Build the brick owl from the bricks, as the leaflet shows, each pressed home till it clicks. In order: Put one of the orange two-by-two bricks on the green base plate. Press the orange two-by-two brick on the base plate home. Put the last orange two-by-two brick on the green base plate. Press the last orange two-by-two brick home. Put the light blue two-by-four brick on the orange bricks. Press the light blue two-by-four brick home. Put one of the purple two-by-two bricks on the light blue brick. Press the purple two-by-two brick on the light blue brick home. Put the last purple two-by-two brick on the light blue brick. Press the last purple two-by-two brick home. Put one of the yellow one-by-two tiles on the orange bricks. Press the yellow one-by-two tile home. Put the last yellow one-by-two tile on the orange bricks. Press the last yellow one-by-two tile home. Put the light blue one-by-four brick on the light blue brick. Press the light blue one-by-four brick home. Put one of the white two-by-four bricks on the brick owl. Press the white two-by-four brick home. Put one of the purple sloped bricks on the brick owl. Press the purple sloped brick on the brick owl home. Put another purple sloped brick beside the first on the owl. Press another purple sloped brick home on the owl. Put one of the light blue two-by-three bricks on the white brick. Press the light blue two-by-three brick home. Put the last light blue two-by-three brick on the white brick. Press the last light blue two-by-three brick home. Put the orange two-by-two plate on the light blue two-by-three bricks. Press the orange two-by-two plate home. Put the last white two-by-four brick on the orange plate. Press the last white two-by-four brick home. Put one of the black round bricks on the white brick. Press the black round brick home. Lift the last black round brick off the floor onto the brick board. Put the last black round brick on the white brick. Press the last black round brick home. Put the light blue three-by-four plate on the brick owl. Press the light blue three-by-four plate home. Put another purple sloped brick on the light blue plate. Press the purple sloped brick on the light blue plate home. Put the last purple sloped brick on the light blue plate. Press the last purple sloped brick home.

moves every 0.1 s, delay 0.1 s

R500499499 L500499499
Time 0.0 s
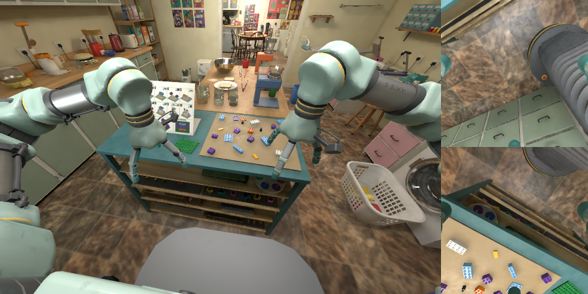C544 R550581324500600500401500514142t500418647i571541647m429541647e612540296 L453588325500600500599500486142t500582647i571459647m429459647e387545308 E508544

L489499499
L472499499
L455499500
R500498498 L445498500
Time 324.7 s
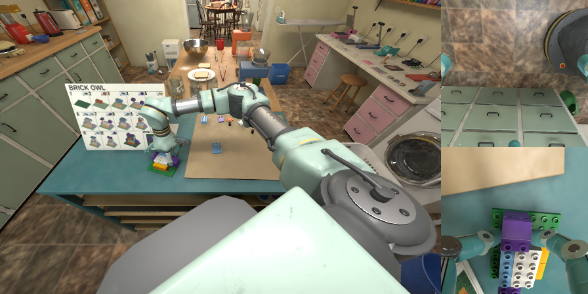C550 R446633343497600494434494425090t500477646i518516649m402557626e518566349 L364587244500600500585500553142t500582647i571459647m429459647e364547177 E468550

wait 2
R501500499501499500500
R501500499501499501500
R501500498501498502500
hold
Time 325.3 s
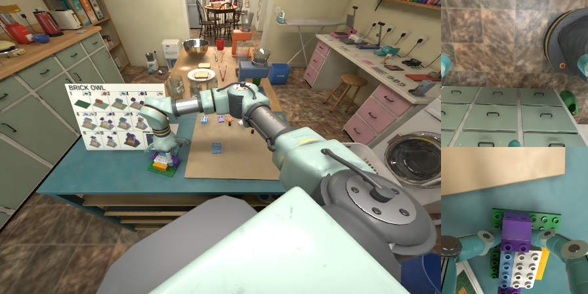C550 R446633343497600495435494424090t500477646i518516649m402557626e518566349 L364587245500600500585500553142t500582647i571459647m429459647e364547177 E468550

hold
hold
hold
hold
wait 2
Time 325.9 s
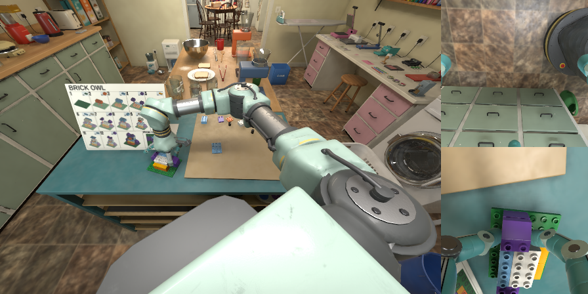C550 R446633343496600495436494423090t500477646i518516649m402557626e518566349 L364587244500600500585500553142t500582647i571459647m429459647e364547177 E468550

R502499499
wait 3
Rt500487500i509505500
Rt500488499i508505500
Rt500489498i508505499
Rt500494500i507502499
Rt500499501i504499499
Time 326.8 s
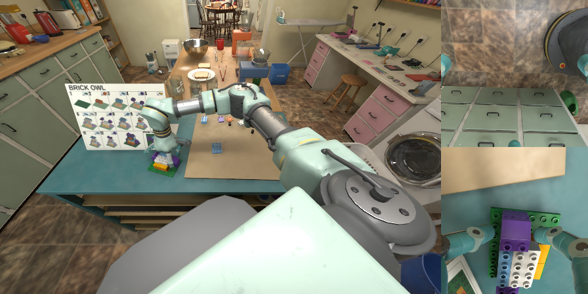C550 R446633343496600495436494424104t500465644i525520648m402557626e519566349 L364587244500600500585500553142t500582647i571459647m429459647e364547177 E468550

Rt500502502i502497499
Ri501497499
hold
hold
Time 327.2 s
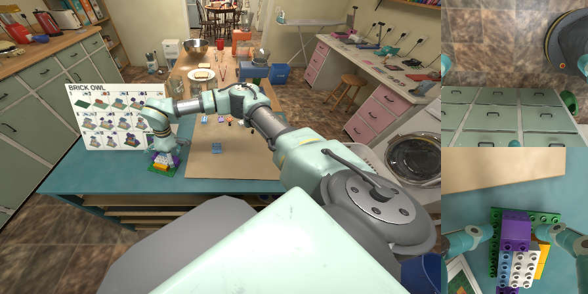C550 R446633343496600495436494424104t500466646i529517647m402557626e519566349 L364587244500600500585500553142t500582647i571459647m429459647e364547177 E468550

hold
R501494500
R501490500
R501486500
R502484499
R502485499502503499500
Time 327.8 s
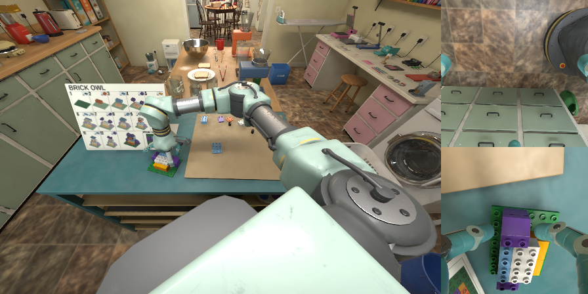C550 R446633342496600495437494423104t500466647i529517647m402557626e518566350 L366589242500600500584500554142t500582647i571459647m429459647e367549175 E468550

R503488498503507498500
R503490498504510496500
R503492499504511496500
R502494499
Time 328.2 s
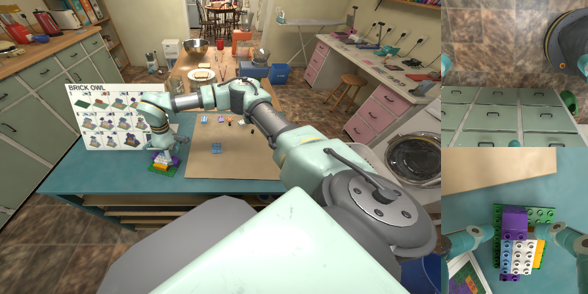C550 R446627343498600498431498428104t500466647i529517647m402557626e517561349 L364587244500600500585500553142t500582647i571459647m429459647e364547177 E468550

R502496499
hold
hold
hold
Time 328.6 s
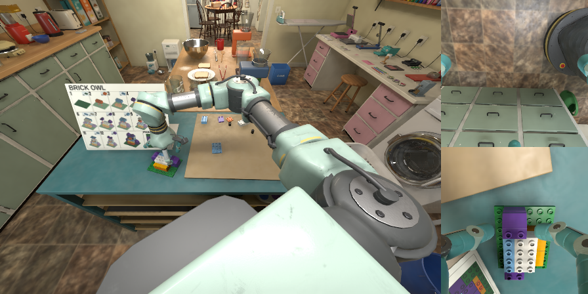C550 R446626343500600500427500432104t500466647i529517647m402557626e517561349 L365587245500600500585500553142t500582647i571459647m429459647e365547177 E468550

Rt500510500i491495500
Rt500505504i494496502
Rt500506504i494496502
Rt500509501i494496501
Rt500514498i493496501
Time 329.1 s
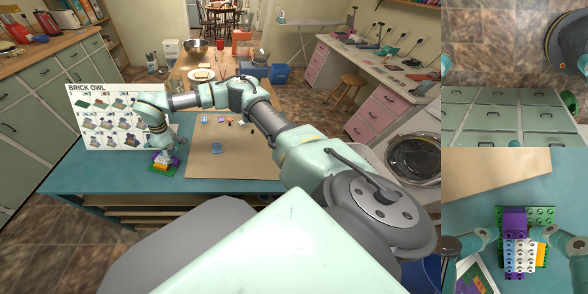C550 R446626343500600500427500432094t500474650i522513649m402557626e517561349 L364587244500600500585500553142t500582647i571459647m429459647e364547177 E468550

Rt500516497i492496500
Ri491495498
Ri490494497
Rt500502499
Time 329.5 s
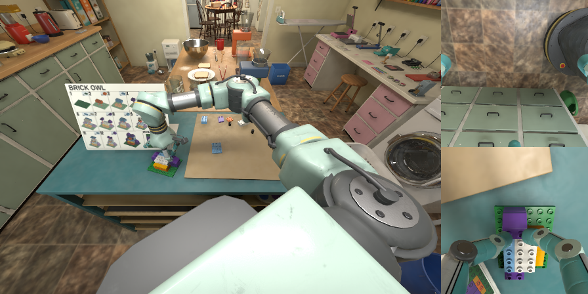C550 R446626343500600500427500432075t500491647i513507648m402557626e517561349 L364587244500600500585500553142t500582647i571459647m429459647e364547177 E468550

hold
hold
R502501500
R503504499
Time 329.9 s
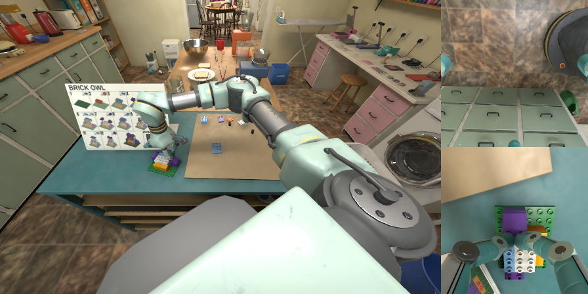C550 R446626343500600500427500432071t500492647i508504647m402557626e517561349 L364587244500600500585500553142t500582647i571459647m429459647e364547177 E468550

R503505499500501500500
R503506499
R502505500
R502505500
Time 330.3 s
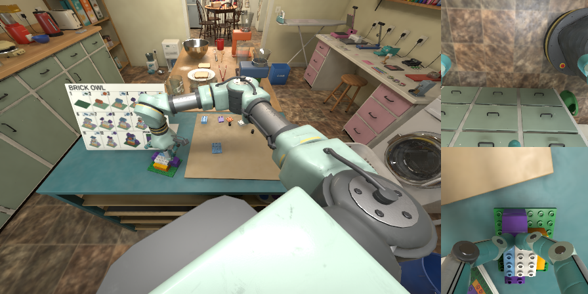C550 R447628343500600500426500432071t500492646i508504647m402557626e517562349 L364587244500600500585500553142t500582647i571459647m429459647e364547177 E468550

R501504500
R502506499
R502508500i499499500
R502509500t500501501i499499501
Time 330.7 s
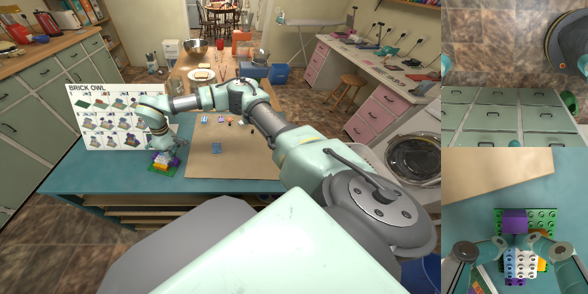C550 R447629343500600500426500432070t500492646i507504646m402557626e517563349 L364587245500600500585500553142t500582647i571459647m429459647e364547177 E468550

R502510500
R501510500
Ri500499501
R501511499
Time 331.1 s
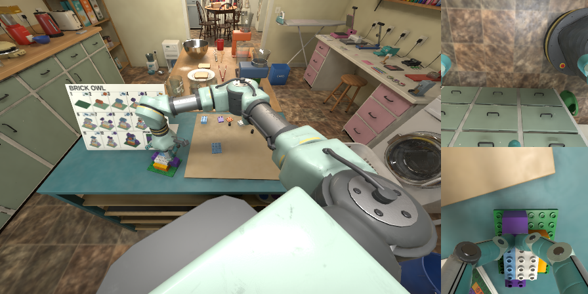C550 R446629343500600501426500432069t500493647i506504647m402557626e516563350 L364587245500600500585500553142t500582647i571459647m429459647e364547178 E468550

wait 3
R501508500
R501504500
R501501500
R501498500
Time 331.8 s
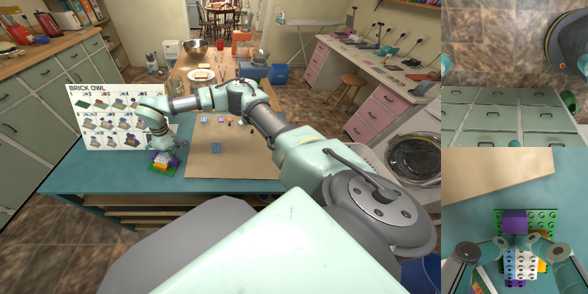C550 R446629344500600500426500432069t500492647i506504647m402557626e516563350 L364587245500600500585500553142t500582647i571459647m429459647e364547178 E468550

R502495500
R502491499t500500499i500501499
R501486499i501501498
R499481499i500500499
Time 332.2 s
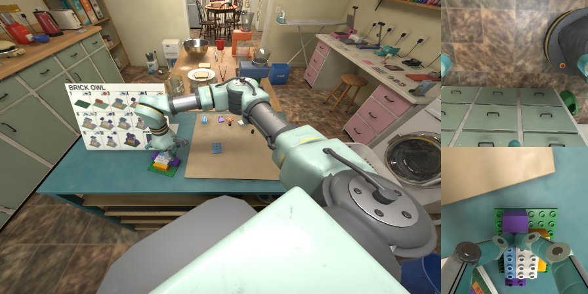C550 R447628343500600500426500432070t500492647i507504647m402557626e517561349 L364587245500600500585500553142t500582647i571459647m429459647e364547177 E468550

R498478500
R497477501
R496477502
R497479502
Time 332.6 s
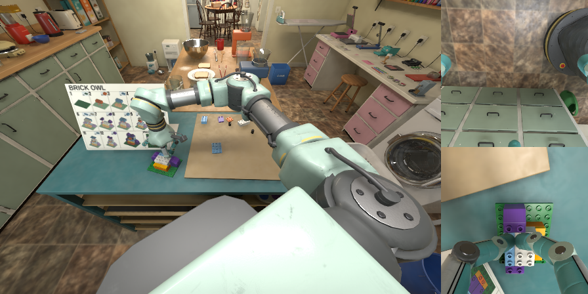C550 R446622343500600500426500432071t500492647i508505647m402557626e516557349 L364586244500600500585500553142t500582647i571459647m429459647e364547177 E468550

R498484501
hold
hold
hold
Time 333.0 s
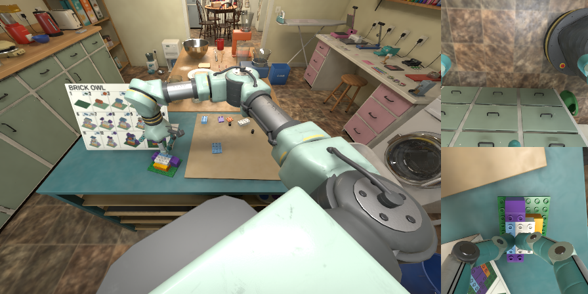C550 R445617343500600500426500432071t500492647i507505647m402557626e515555349 L364587244500600500585500553142t500582647i571459647m429459647e365547177 E468550

hold
R503505499
R505512498
R507518498500499500500
R508520497
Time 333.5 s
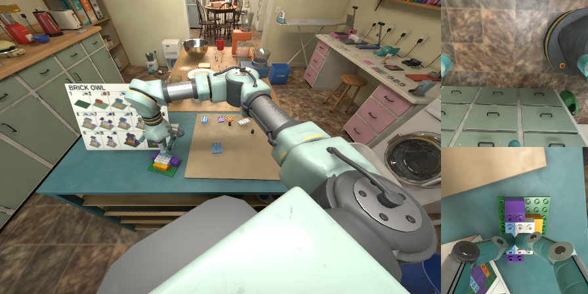C550 R445619343500600500426500432071t500492647i507505647m402557626e516557349 L364587244500600500585500553142t500582647i571459647m429459647e364547177 E468550

R508521497
R508520497
R506517498
R504512499
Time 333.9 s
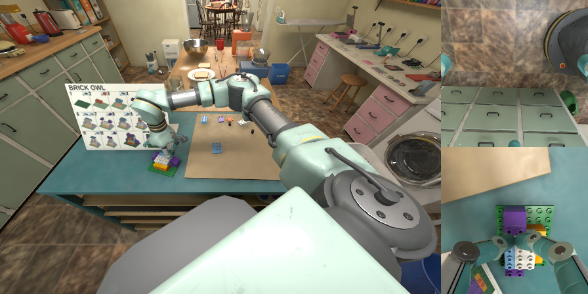C550 R447626342500600500427500432071t500492647i507505647m402557626e517561349 L364587244500600500585500553142t500582647i571459647m429459647e364547177 E468550

R502508499
R502506499
R501505499
R501505499
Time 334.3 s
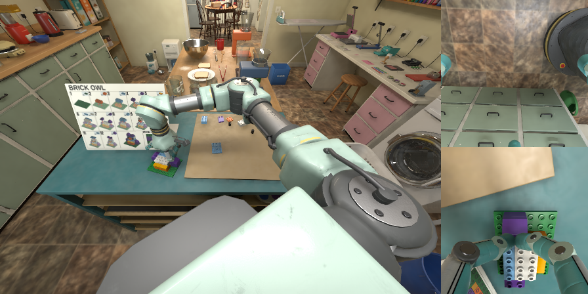C550 R448629342500600500427500432071t500492647i507505647m402557626e518563349 L364587244500600500585500553142t500582647i571459647m429459647e364547177 E468550

R501505500i499499500
R501506500
Ri500500501
R501506501i501500502
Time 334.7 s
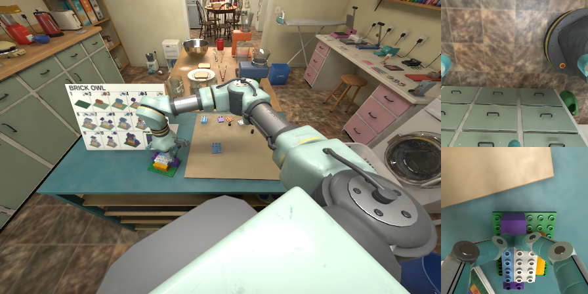C550 R447630342500600500427500432070t500491647i506503646m402557626e517563350 L364587245500600500585500553142t500582647i571459647m429459647e364547177 E468550

Ri501501503
hold
Ri502503503
Ri503504503
Ri504505503
Ri504506503
Ri505507503
Ri505508504
Ri505508504
R502508500
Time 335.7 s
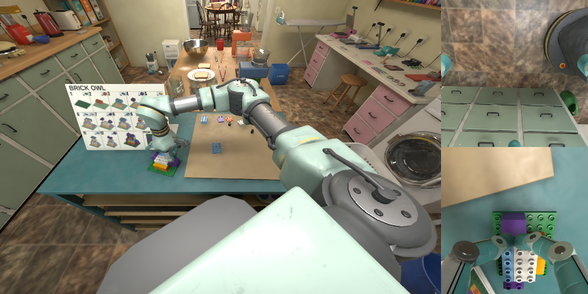C550 R447630343500600500427500432070t500491647i507504646m402557626e517563350 L364587245500600500585500553142t500582647i571459647m429459647e364547178 E468550

R501509500i504508504
R501511500i503507504
R501512501i503506504
R501512501i502506504
Ri502506504
hold
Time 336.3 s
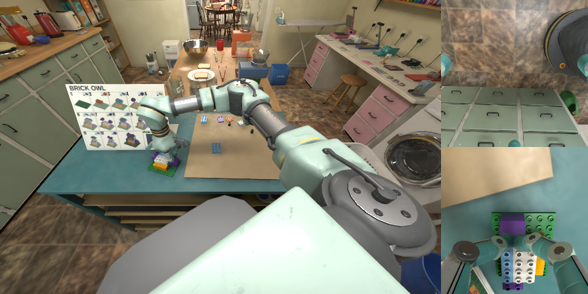C550 R447630343500600500427500432069t500491647i505503645m402557626e517564350 L364587245500600500585500553142t500582647i571459647m429459647e364547178 E468550

Ri503506504
hold
Ri504507504
hold
Ri503507504
Ri502506504
Ri501506503
Ri500505503
Ri499505503
Ri498504502
Ri498503502
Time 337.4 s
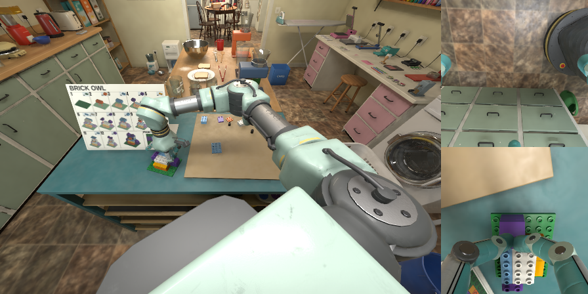C550 R447630343500600500427500432069t500491647i504503644m402557626e517564350 L364587245500600500585500553142t500582647i571459647m429459647e364547178 E468550

Ri499502503
Ri500501503
Ri503501504
Ri507501505
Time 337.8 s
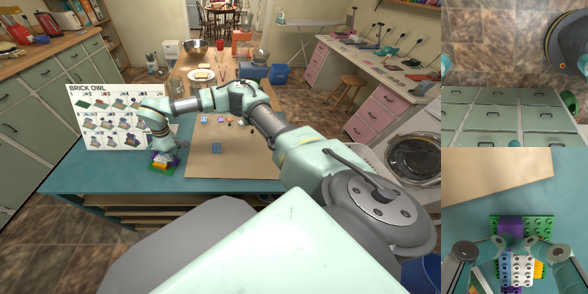C550 R447630343499600500427500432068t500490647i502502643m402557626e517564350 L364587245500600500585500553142t500582647i571459647m429459647e364547178 E468550

Ri511501505
R502506502i514502506
R503504501i516502506
R503501501t500503499i516501507
R503499500t500505497i516500506
R503496499t500507497i516498506
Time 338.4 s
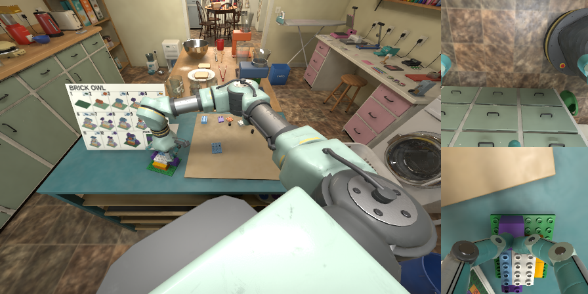C550 R447630343499600500427500432069t500491647i504504644m402557626e517563350 L364587245500600500585500553142t500582647i571459647m429459647e364547178 E468550

R503494498t500502499i514497505
R503492498t500500501i510497504
R501488499t500497501i495501500
R500485500t500498501i491503499
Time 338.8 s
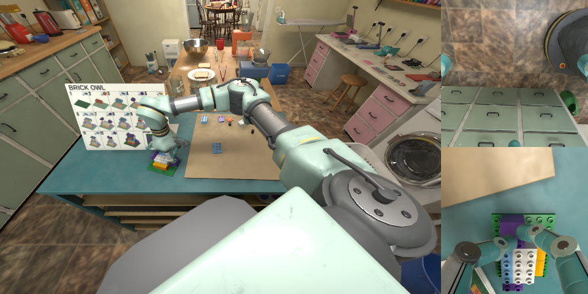C550 R448631341500600500428500431075t500493646i517501649m402557626e518564350 L366588242500600500584500554142t500582647i571459647m429459647e367549175 E468550

R499482500i491503498
R499479500
R499478501
R499477501
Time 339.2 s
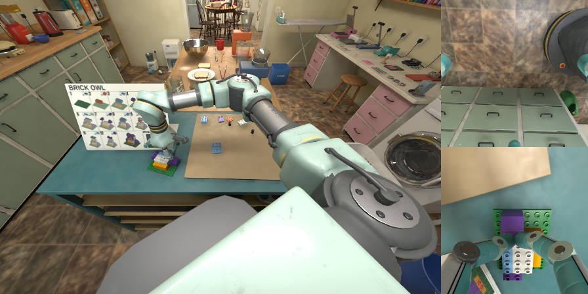C550 R447623343500600500427500432071t500492647i508504647m402557626e517558350 L364587244500600500585500553142t500582647i571459647m429459647e364547177 E468550

R499479500
R499484500
hold
hold
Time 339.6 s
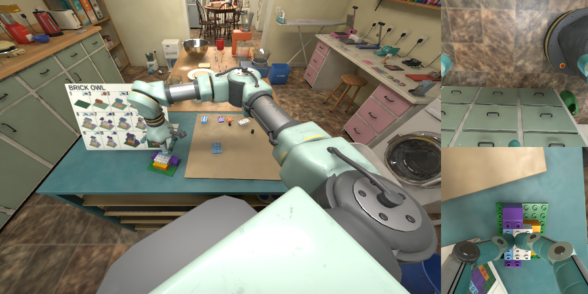C550 R446618343500600500427500432071t500492647i508504647m402557626e516555350 L364587244500600500585500553142t500582647i571459647m429459647e364547177 E468550

hold
hold
hold
R503499500 B500500502
R505499501500501500500 B500500504
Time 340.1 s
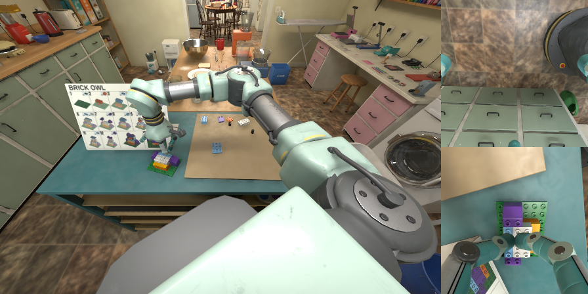C550 R446617343500600500427500432071t500492647i508504647m402557626e516555350 L364587244500600500585500553142t500582647i571459647m429459647e365547177 E468550

R507499502 B500500506
R509499503500502500500 B500500507
R511499504500502500500 B500500510
R514499505500503500500 B500500512
